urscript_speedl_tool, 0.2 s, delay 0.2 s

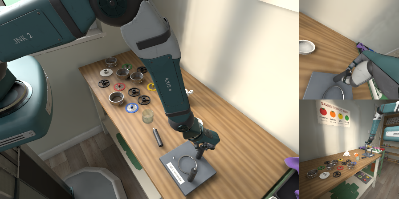R 206 615 332, 0 100 0, 100 0 2, 8, tips 15 30 124, 16 62 126, 6 44 66. Camera 718, 0 72 69, 100 0 0

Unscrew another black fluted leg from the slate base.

speedl(in_tool([0.000, 0.000, 0.000, 0.00, 0.00, 0.00]), a=5)
rq_move(234)
set_thumb([-0.005, -0.058, 0.014])
set_index([-0.006, 0.064, 0.015])
set_middle([0.000, -0.005, 0.016])
